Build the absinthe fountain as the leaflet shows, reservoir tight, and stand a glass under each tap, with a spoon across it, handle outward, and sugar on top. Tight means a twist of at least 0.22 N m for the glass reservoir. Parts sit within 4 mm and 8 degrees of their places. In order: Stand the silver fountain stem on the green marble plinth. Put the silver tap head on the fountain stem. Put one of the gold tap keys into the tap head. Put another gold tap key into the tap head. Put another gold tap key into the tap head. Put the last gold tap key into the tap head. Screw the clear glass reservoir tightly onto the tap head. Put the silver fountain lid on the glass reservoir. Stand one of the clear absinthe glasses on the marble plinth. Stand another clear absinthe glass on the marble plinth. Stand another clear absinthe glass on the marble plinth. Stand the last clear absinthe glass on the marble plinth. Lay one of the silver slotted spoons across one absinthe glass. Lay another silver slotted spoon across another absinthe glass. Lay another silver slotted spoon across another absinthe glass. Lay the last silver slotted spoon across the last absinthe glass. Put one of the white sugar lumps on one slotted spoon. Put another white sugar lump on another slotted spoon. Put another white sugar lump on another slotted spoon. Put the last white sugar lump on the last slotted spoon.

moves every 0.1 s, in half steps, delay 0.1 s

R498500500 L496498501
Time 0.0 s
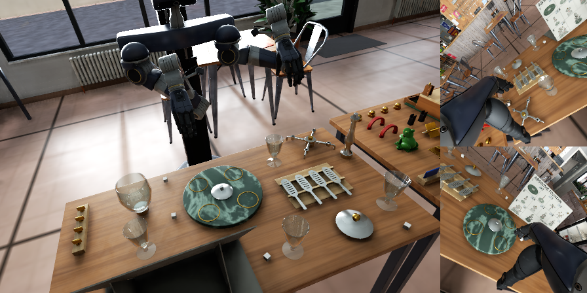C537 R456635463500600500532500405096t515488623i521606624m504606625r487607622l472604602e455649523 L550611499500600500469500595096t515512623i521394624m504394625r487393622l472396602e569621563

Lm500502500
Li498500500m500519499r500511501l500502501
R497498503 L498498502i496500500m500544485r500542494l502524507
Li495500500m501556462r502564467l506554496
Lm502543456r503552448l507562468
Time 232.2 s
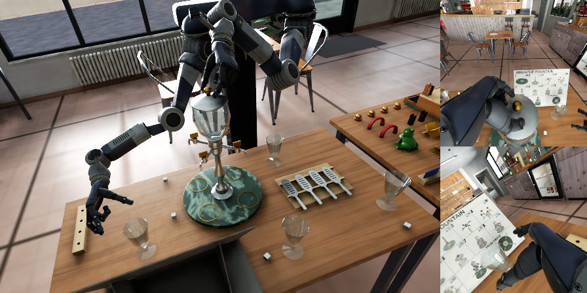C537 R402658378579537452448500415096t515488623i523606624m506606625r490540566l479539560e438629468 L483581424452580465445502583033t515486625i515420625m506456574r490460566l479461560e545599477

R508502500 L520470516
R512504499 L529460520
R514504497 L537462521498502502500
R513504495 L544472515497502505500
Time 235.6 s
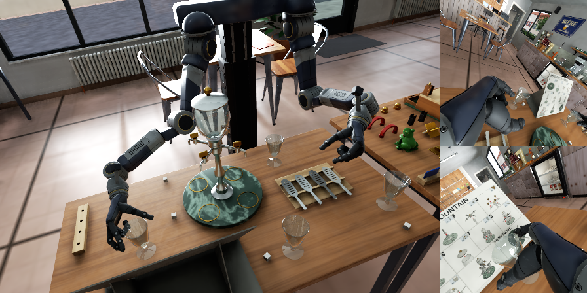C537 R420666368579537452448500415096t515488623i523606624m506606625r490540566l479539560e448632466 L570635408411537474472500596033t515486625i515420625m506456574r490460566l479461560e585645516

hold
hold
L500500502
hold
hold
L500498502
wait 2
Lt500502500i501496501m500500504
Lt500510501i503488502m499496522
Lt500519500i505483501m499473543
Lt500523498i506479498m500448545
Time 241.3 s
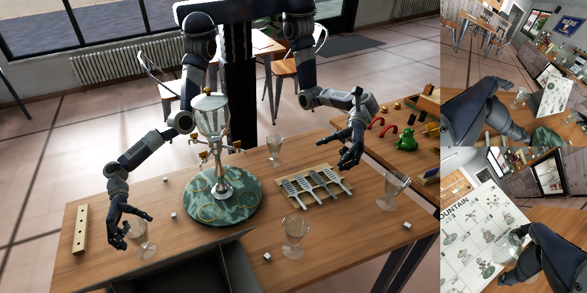C537 R420666368579537452448500415088t515496624i523598626m506599625r490540566l479539560e448632466 L570635408411537474472500596096t515512623i524395625m506394625r490460566l479461560e585645516

Rt500506500i500495500m500495500
Rt500507500m500495500
Rt500507500i500496500m500495500
Rt500506500i501496500m500495500
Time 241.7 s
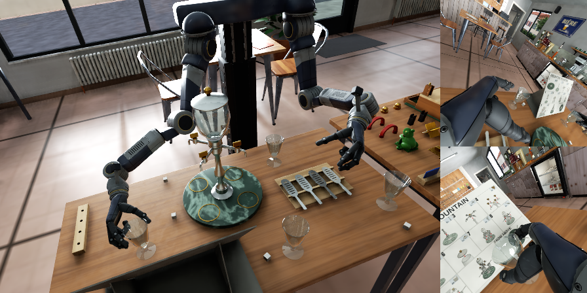C537 R420666368579537452448500415074t515503624i523592625m506593625r490540566l479539560e448632466 L570635408411537474472500596096t515512623i524395625m506394625r490460566l479461560e585645516

Rt500506500i501496500m500495500
Rt500506500i500496500m500495500
Rt500505500i500495500m500495500
Rt499500500i500495500m500495500
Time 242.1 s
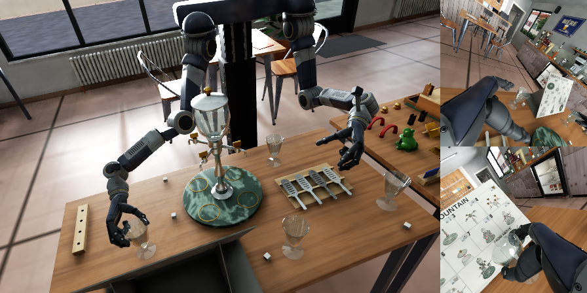C537 R420666368579537452448500415063t515510624i524588625m506587625r490540566l479539560e448632466 L570635408411537474472500596096t515512623i524395625m506394625r490460566l479461560e585645516

Ri500501500m500495500
Ri500501500m500495500
Rm500495500
Rt500504500i500498500m500499500
Rt501510500i500495500m500497499r500500498l500500498
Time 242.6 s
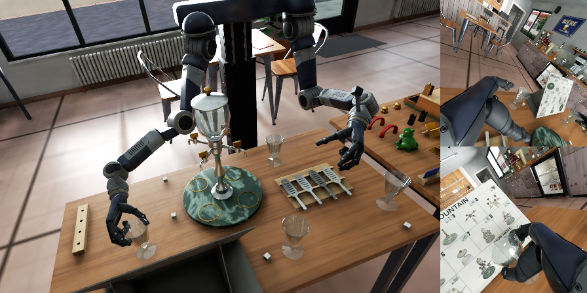C537 R420666368579537452448500415061t515509624i524588625m506582625r490540566l479539560e448632466 L570635408411537474472500596096t515512623i524395625m506394625r490460566l479461560e585645516

Rt501515499i499493500m500495499r500500497
Rm500494499r500500497l501500497
Rt501513499i499492500m500492499r500500497
Rr500500497l501501498
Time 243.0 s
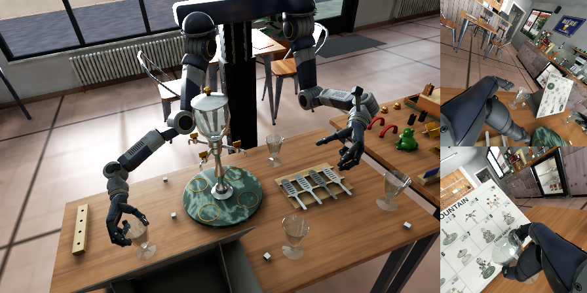C537 R420666368579537452448500415058t515511624i524587625m506582625r490540564l479539557e448632466 L570635408411537474472500596096t515512623i524395625m506394625r490460566l479461560e585645516

Rr500500497l501501498
Rt501513499r500500497l500500498
Ri500493500r500500497l500500498
hold
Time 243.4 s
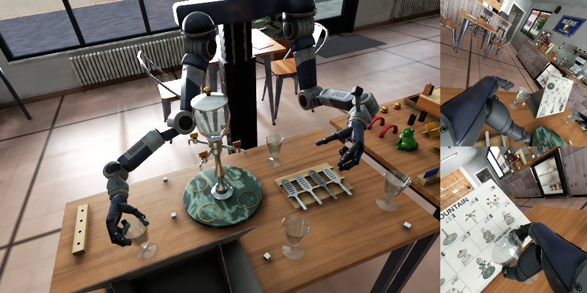C537 R420666368579537452448500415058t515511624i523586625m506582625r490540560l479540555e448632466 L570635408411537474472500596096t515512623i524395625m506394625r490460566l479461560e585645516

Rr500501498l500501498
hold
hold
Rr500501498l500501499
hold
hold
Rr499502499l500500499
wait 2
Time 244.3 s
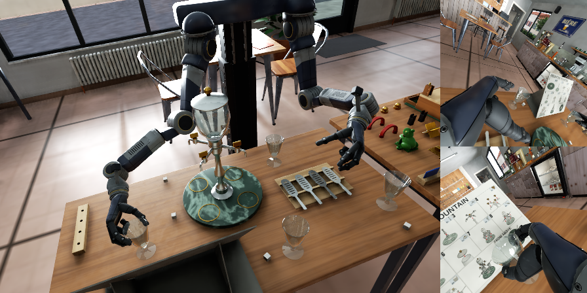C537 R420666368579537452448500415058t515511624i524586625m506582625r490541556l478542551e448632466 L570635408411537474472500596096t515512623i524395625m506394625r490460566l479461560e585645516

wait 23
R503492503
R503486503
R502474502
R502466502
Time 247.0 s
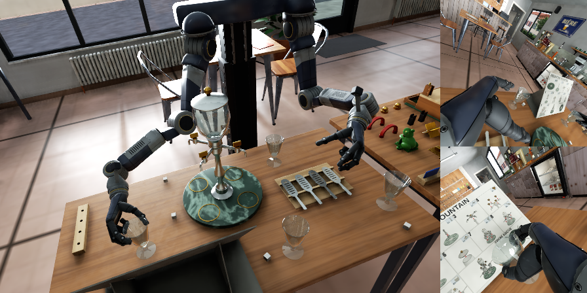C537 R420664368579537452448500415058t514511624i524586625m506582625r490543556l478542551e448633466 L570635408411537474472500596096t515512623i524395625m506394625r490460566l479461560e585645516

R503462505
R508464509498496500500
R518470517498490500500
R530478524500486500500
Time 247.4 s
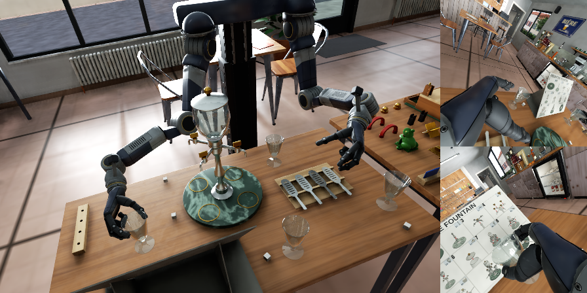C537 R421657369580538453450499414058t514511624i524586625m506582625r490543556l478542551e450634467 L570635408411537474472500596096t515512623i524395625m506394625r490460566l479461560e585645516

R542486534500482498500
R549490539500478498500
R554494542500474500500
R556496543500472500500
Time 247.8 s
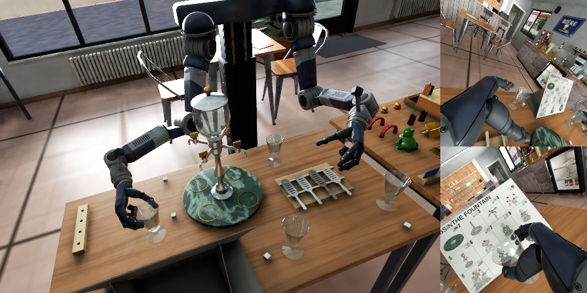C537 R430655377586537465463500407058t514511624i524586626m506582625r490543556l478542551e453637469 L570635408411537474472500596096t515512623i524395625m506394625r490460566l479461560e585645516

R556498543500472500500
R556498541498474500500
R554498544498474498500
R555496546500472498500
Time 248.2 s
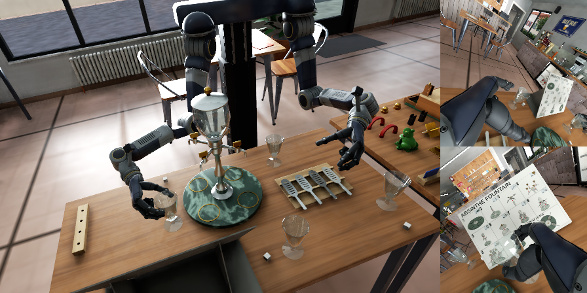C537 R443655386591538483482499402058t514511624i524586626m506582625r490543556l478542551e456639473 L570635408411537474472500596096t515512623i524395625m506394625r490460566l479461560e585645516

R554496544500474500500
R555496537500476500500
R554498531500480500500
R551502526500486500500
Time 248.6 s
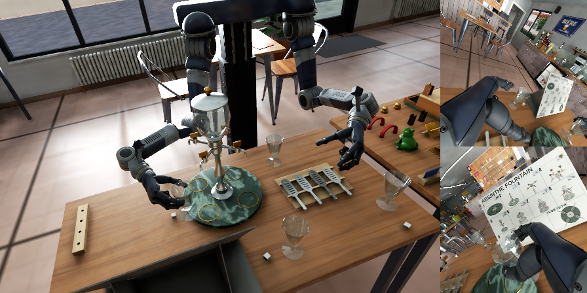C537 R455655395593537500500500400057t514511624i524586626m506582625r490543556l478542551e459642476 L570635408411537474472500596096t515512623i524395625m506394625r490460566l479461560e585645516

R547506519500492500500
R545508511500494498500
R540508506
R533508503500500500500
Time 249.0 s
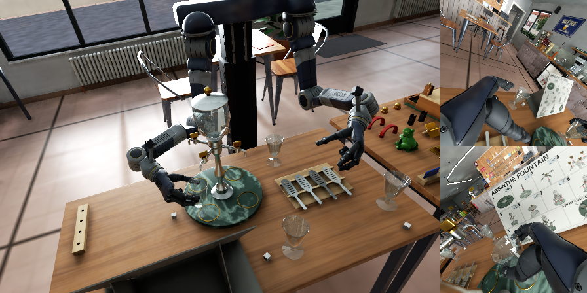C537 R465657398593537506506500400057t514511624i524586626m506582625r490543556l478542551e463644480 L570635408411537474472500596096t515512623i524395625m506394625r490460566l479461560e585645516

R525504503
R519502504
hold
hold
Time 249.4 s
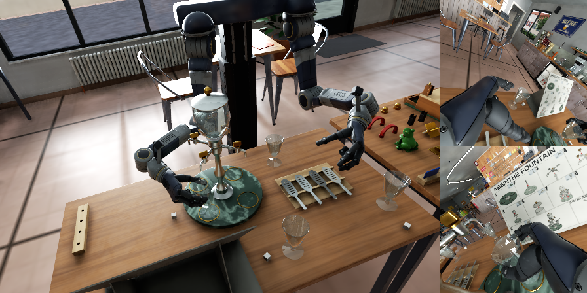C537 R470658399593537506506500400057t514511624i524586626m506582625r490543556l478542551e466646483 L570635408411537474472500596096t515512623i524395625m506394625r490460566l479461560e585645516

hold
hold
R500498502
R500500500
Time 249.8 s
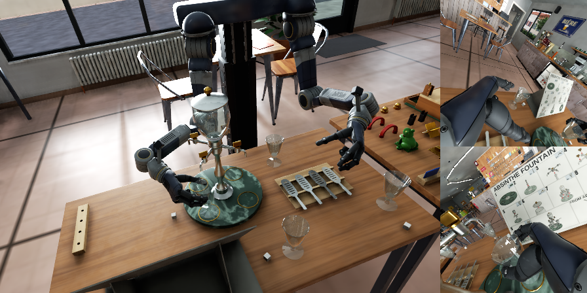C537 R470658399593537506506500400057t514511624i524586626m506582625r490543556l478542551e466646483 L570635408411537474472500596096t515512623i524395625m506394625r490460566l479461560e585645516

hold
hold
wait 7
Rt503513499
hold
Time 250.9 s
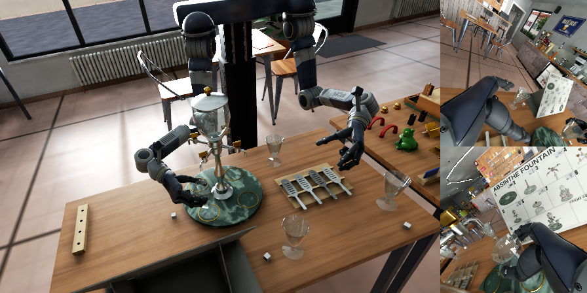C537 R470659398593537506506500400057t514511624i524586626m506582625r490543556l478542551e466646483 L570635408411537474472500596096t515512623i524395625m506394625r490460566l479461560e585645516

hold
hold
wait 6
Rt500513499
hold
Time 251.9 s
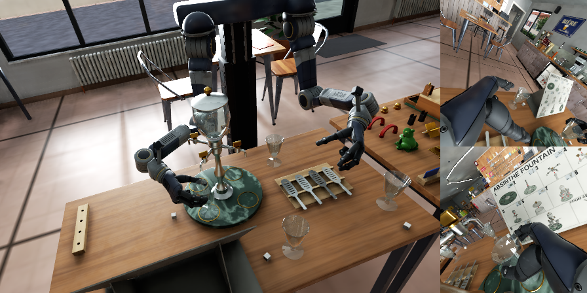C537 R470659398593537506506500400058t516511624i524586626m506582625r490543556l478542551e466646483 L570635408411537474472500596096t515512623i524395625m506394625r490460566l479461560e585645516

hold
hold
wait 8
Rt503513499
hold
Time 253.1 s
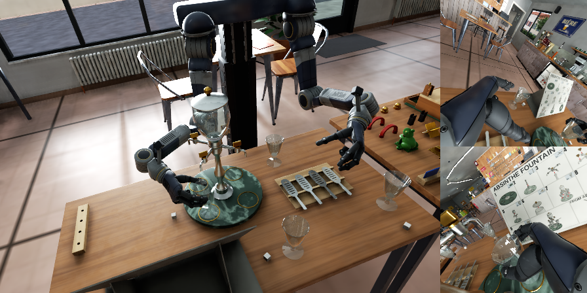C537 R470659398593537506506500400057t514511624i524586626m506582625r490543556l478542551e466646483 L570635408411537474472500596096t515512623i524395625m506394625r490460566l479461560e585645516

hold
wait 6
Rt500513499
hold
hold
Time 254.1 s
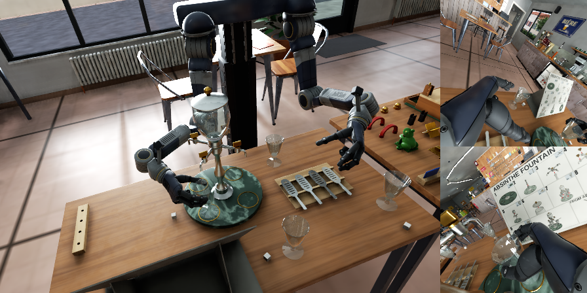C537 R470659398593537506506500400058t515511624i524586626m506582625r490543556l478542551e466646483 L570635408411537474472500596096t515512623i524395625m506394625r490460566l479461560e585645516

hold
R499500506
R498502509
R497504507
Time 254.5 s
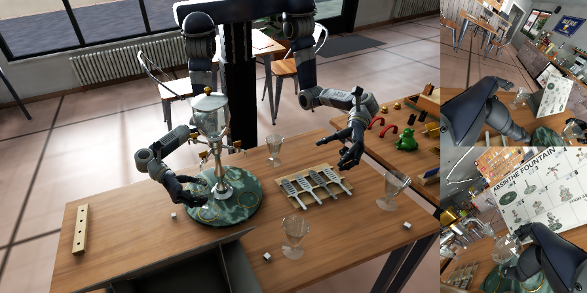C537 R470659398593537506506500400057t514511624i524586626m506582625r490543556l478542551e466646483 L570635408411537474472500596096t515512623i524395625m506394625r490460566l479461560e585645516

R499506504
R498508502
R498506502
R498504502t503513499
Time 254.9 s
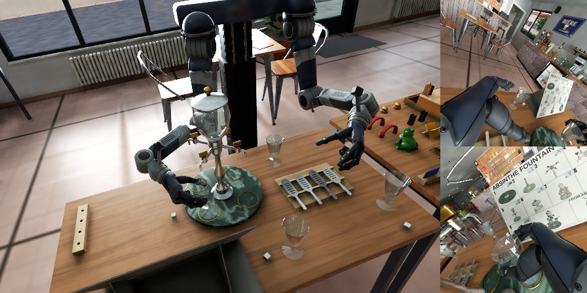C537 R469661399593537506506500400057t514511624i524586626m506582625r490543556l478542551e466646483 L570635408411537474472500596096t515512623i524395625m506394625r490460566l479461560e585645516

R500504502
hold
hold
hold
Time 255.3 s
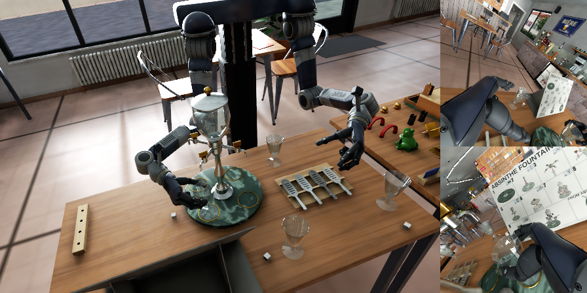C537 R469662399593537506506500400057t515511624i524586626m506582625r490543556l478542551e466646483 L570635408411537474472500596096t515512623i524395625m506394625r490460566l479461560e585645516

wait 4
R500498502
Rt500513499
hold
hold
hold
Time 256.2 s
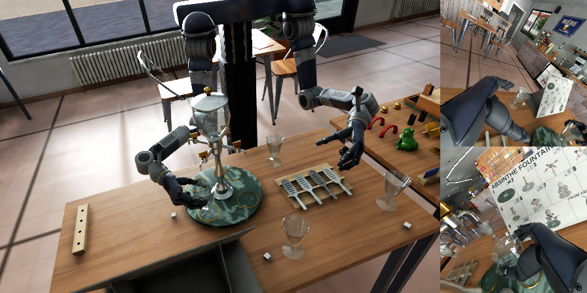C537 R469662399593537506506500400058t515511624i524586626m506582625r490543556l478542551e466646483 L570635408411537474472500596096t515512623i524395625m506394625r490460566l479461560e585645516

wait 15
Rt501508500i500496500m500496499
Rt500501500i500499500m500499500
Rt500499500i500501500m500501500
Rt500498500i500503500m500503500
Rt500497500i500504500m500504500
Rt500493500i500507500m500508500r500499501l500499501
Rt500486500i500514500m500515500r500499502
Rt501483499i500515499m500518500r500498506l501498505
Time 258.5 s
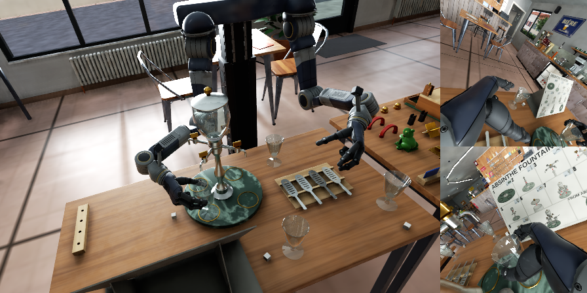C537 R469662399593537506506500400067t514507624i524591626m506587626r490543556l478541551e466646483 L570635408411537474472500596096t515512623i524395625m506394625r490460566l479461560e585645516

Ri500509499r500499504l501499504
Rr500497505
Rt500498500r500498503l501500505
Rr500499503
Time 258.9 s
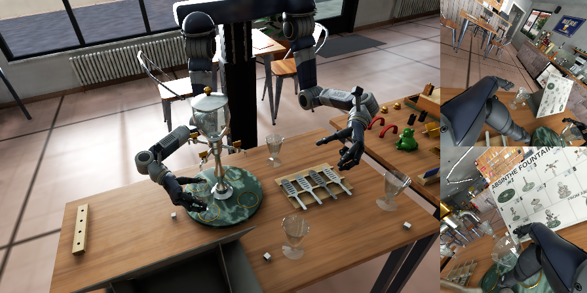C537 R469662399593537506506500400096t515490623i524605625m506604626r490541561l478540555e466646483 L570635408411537474472500596096t515512623i524395625m506394625r490460566l479461560e585645516

hold
Rr500500502l500500501
Rr500501502
hold
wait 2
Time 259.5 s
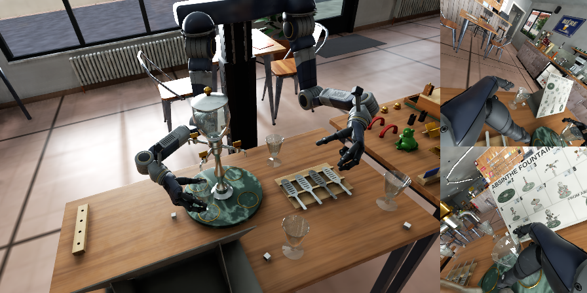C537 R469662399593537506506500400096t515490624i524605625m506604626r490540566l479539559e466646483 L570635408411537474472500596096t515512623i524395625m506394625r490460566l479461560e585645516

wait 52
R492498502
R480496502
R463492500
R449490499
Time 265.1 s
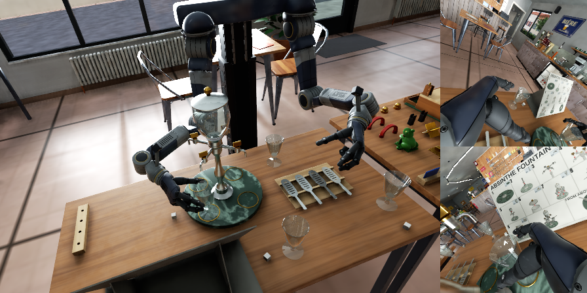C537 R466662399593537506506500400096t515490624i524605625m506604626r490540566l479539559e465646482 L570635408411537474472500596096t515512623i524395625m506394625r490460566l479461560e585645516

R436488497
R434488498
R436490499
R445494500
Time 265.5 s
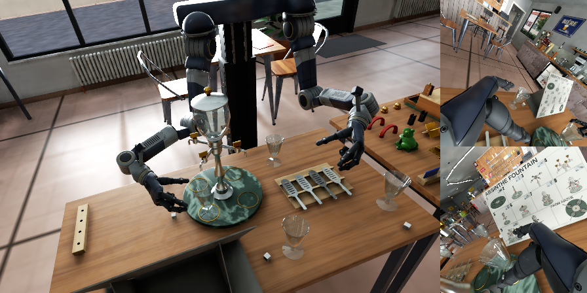C537 R454660398593537505506500400096t515490624i524605625m506604626r490540566l479539559e458642476 L570635408411537474472500596096t515512623i524395625m506394625r490460566l479461560e585645516

R459494501
R474496502
R488496503
hold
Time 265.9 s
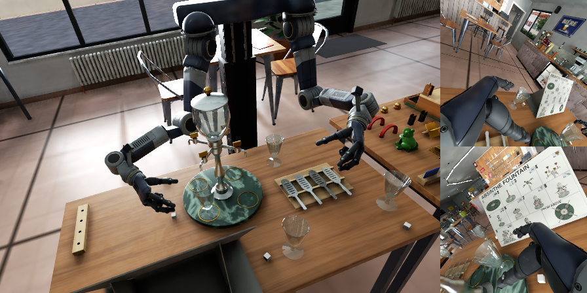C537 R444659398593537506506500400096t515490624i524605625m506604626r490540566l479539559e451638472 L570635408411537474472500596096t515512623i524395625m506394625r490460566l479461560e585645516

hold
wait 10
L502498502 B499500500
L503498497 B498500500
L503498495 B496500500
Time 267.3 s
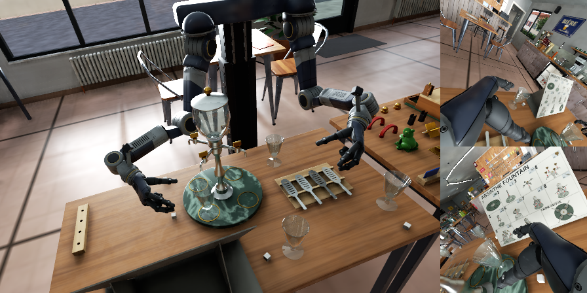C537 R444659398593537506506500400096t515490624i524605625m506604626r490540566l479539559e451638472 L570635408411537474472500596096t515512623i524395625m506394625r490460566l479461560e585645516

L505498493 B494500500
L504500491 B493500500
L505498487 B491500500
L508498482 B490500500
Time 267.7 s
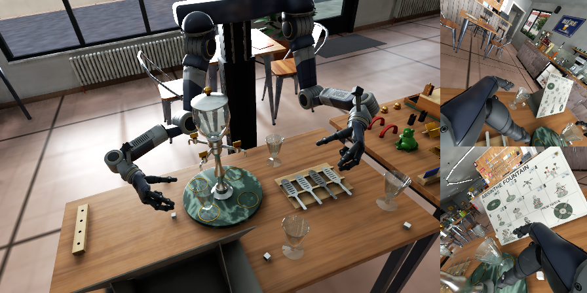C537 R443659400593537506506500400096t515490624i524605625m506604626r490540566l479539559e450638474 L570636408411537474472500596096t515512623i524395625m506393625r490460566l479461560e585644516

L510498479 B489500500
L510500479 B488500500
L510500478 B486500500
L509498476e516484478 B485500500
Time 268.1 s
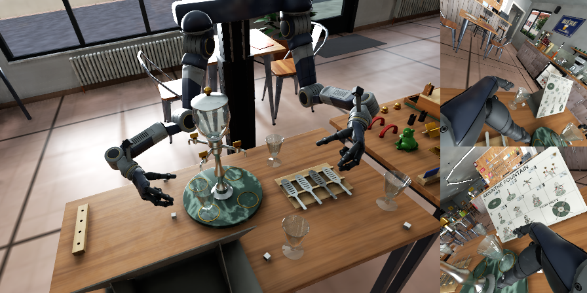C537 R442659405593537506506500400096t515490624i524605625m506604626r490540566l479539559e449638479 L570636408411537474472500596096t515512623i524395625m506393625r490460566l479461560e585642517

L511496475 B485500500
L513498473 B484500500
L512500471 B484500500
L510498471 B484500500
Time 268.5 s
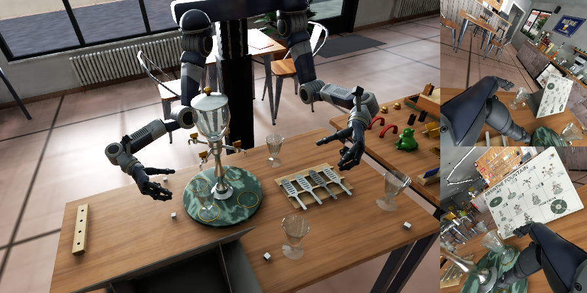C537 R440659410593537506506500400096t515490624i524605625m506604626r490540566l479539559e446638485 L570635408411537474472500596096t515512623i524395625m506393625r490460566l479461560e585638518

L510498471 B484500500
L510498471 B483500500
L511498473 B484500500
L511498475 B484500500
